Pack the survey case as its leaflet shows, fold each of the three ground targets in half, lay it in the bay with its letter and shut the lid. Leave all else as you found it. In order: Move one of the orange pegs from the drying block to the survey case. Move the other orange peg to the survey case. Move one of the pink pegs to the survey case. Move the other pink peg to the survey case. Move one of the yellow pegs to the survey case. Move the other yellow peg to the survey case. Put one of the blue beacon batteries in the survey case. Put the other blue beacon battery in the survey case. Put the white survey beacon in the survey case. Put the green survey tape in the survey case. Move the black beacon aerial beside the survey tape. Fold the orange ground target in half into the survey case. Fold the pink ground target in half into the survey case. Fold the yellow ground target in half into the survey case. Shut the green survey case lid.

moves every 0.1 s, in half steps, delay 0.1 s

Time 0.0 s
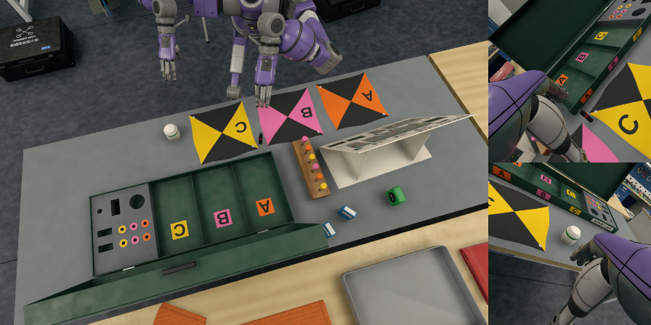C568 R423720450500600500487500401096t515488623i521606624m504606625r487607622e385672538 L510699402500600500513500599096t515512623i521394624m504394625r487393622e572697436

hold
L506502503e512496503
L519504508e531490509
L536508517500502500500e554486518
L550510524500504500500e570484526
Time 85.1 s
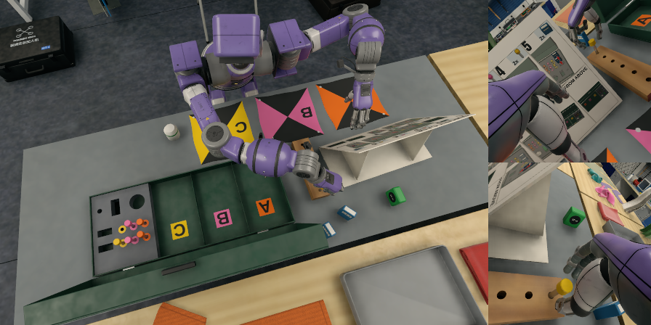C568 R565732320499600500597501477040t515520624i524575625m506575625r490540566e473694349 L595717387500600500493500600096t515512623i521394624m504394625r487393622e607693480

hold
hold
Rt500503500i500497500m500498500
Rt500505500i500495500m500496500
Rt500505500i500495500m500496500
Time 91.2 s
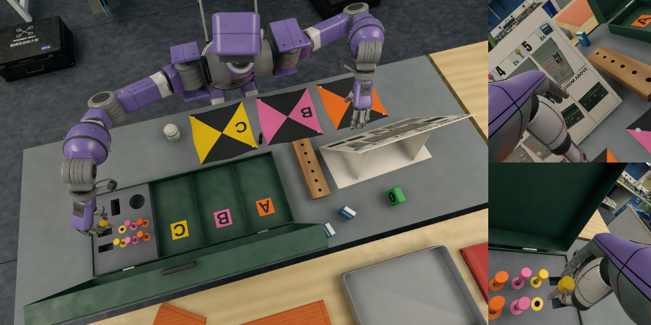C568 R379714286500600500465501406013t514532624i524562625m506558624r490543556e378691380 L595717387500600500493500600096t515512623i521394624m504394625r487393622e607692481

R504536498500500502500
R502520500
hold
hold
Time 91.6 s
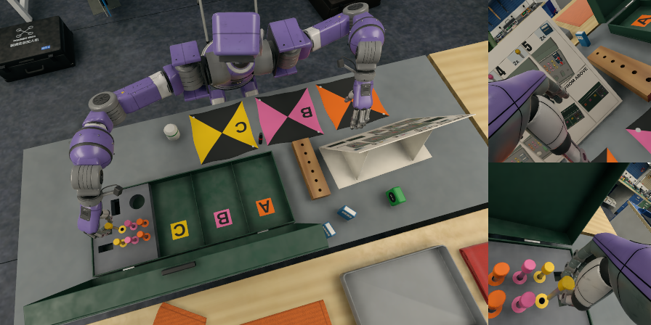C568 R379721286500600500465500406013t514532624i524562625m506558624r490543556e377692381 L595717387500600500493500600096t515512623i521394624m504394625r487393622e607692481

hold
R500500500500500498500
R500502502498500498500
R500504502498500496500
R502506502498500496500
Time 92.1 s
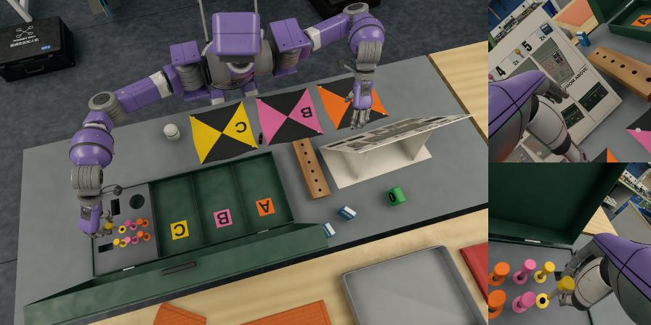C568 R380721286501600500465500406013t514532624i524562625m506558624r490543556e377693382 L595717387500600500493500600096t515512623i521394624m504394625r487393622e607692481

R502512502496500494500
R504516504
R502520504498500496500
R502522502
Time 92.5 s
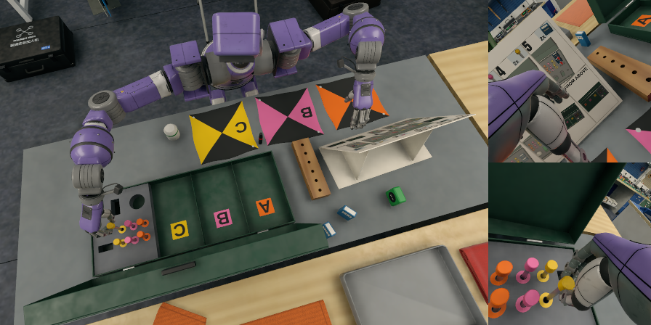C568 R380724287504600497465499406013t514532624i524562625m506558624r490543556e375694384 L595717387500600500493500600096t515512623i521394624m504394625r487393622e607692481

R500526500m500498500
R500524500
R500524500
R500524502
